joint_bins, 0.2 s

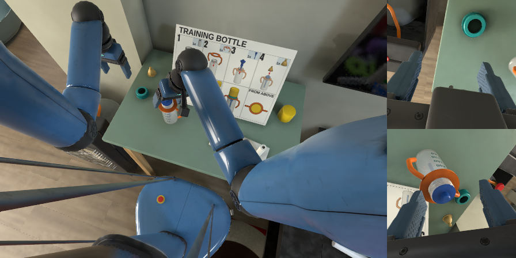R joints -43 0 102 17 -85 3, 344 121 174, 0 40 -92, -65 70 31, 73. L joints 22 -2 107 0 -103 -18, 407 348 168, 3 0 -100, 6 -100 0, 79. Torso joints 845. Base. Camera 11 -91 764, 40 15 -90, 33 -94 0

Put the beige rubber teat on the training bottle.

137 120 133 148 136 131 198 123 132 120 128 134 134 214 128 128 128 128
